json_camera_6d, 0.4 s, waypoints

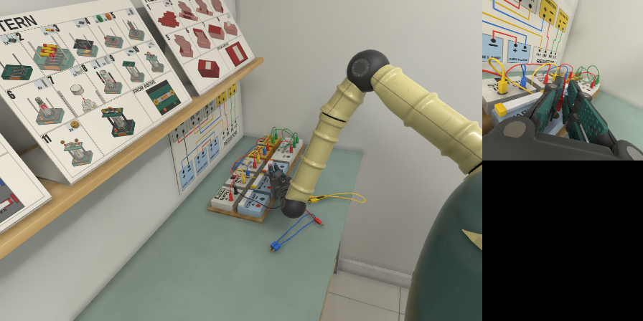R 130 48 1356, -19 -45 87, 98 -15 14, 11. Base. Camera 1647, -6 -86 -51
{"arm": {"position": [0.130, 0.048, 1.356], "rotation": [-0.063, -0.880, -0.470, 0.979, -0.146, 0.142], "gripper": 0.011}, "base": [0.000, 0.000, 0.000]}

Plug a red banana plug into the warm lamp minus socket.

{"arm": {"position": [0.130, 0.048, 1.357], "rotation": [-0.064, -0.884, -0.463, 0.979, -0.146, 0.143], "gripper": 0.000}, "base": [0.000, 0.000, 0.000]}
